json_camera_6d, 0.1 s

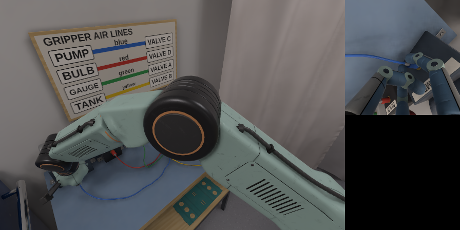R -347 234 598, -27 56 78, -60 -74 32, 22, tips 0 28 102, 13 7 147, -13 7 147. Base. Camera 564, -3 -83 -55
{"arm": {"position": [-0.347, 0.234, 0.598], "rotation": [-0.755, 0.376, -0.537, -0.596, -0.735, 0.323], "gripper": 0.022, "thumb": [0.000, 0.028, 0.102], "index": [0.013, 0.007, 0.147], "middle": [-0.013, 0.007, 0.147]}, "base": [0.000, 0.000, 0.000]}

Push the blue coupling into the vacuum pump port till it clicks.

{"arm": {"position": [-0.347, 0.234, 0.598], "rotation": [-0.755, 0.376, -0.537, -0.596, -0.735, 0.323], "gripper": 0.002, "thumb": [0.000, 0.028, 0.102], "index": [0.003, 0.001, 0.143], "middle": [-0.002, 0.001, 0.143]}, "base": [0.000, 0.000, 0.000]}
